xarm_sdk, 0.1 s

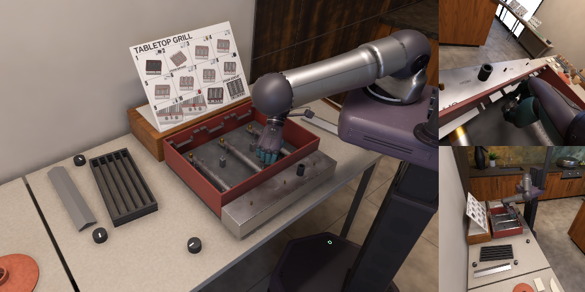R 318 97 63, -9 8 -99, -15 98 10, 15, tips 15 26 125, 15 68 125, 6 44 74, -10 40 66, -21 39 59. Base. Camera 56 907 833, 39 -67 -64, -86 -51 1
arm.set_servo_cartesian([317.8, 97.1, 63.3, 174.5, -4.2, -171.1])
arm.set_gripper_position(131)
arm.move_thumb(14.7, 26.2, 124.5)
arm.move_index(15.0, 68.3, 125.2)
arm.move_middle(6.5, 43.5, 74.3)
arm.move_ring(-9.6, 40.5, 65.5)
arm.move_little(-21.0, 39.2, 59.3)
base.move(0.0, 0.0, 0.0)

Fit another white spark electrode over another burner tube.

arm.set_servo_cartesian([318.4, 96.7, 66.1, 174.5, -4.2, -171.1])
arm.set_gripper_position(132)
arm.move_thumb(14.3, 25.8, 124.6)
arm.move_index(14.7, 69.2, 125.5)
arm.move_middle(6.4, 43.4, 74.4)
arm.move_ring(-9.7, 40.5, 65.3)
arm.move_little(-20.7, 39.4, 58.8)
base.move(-0.1, 0.3, 0.0)
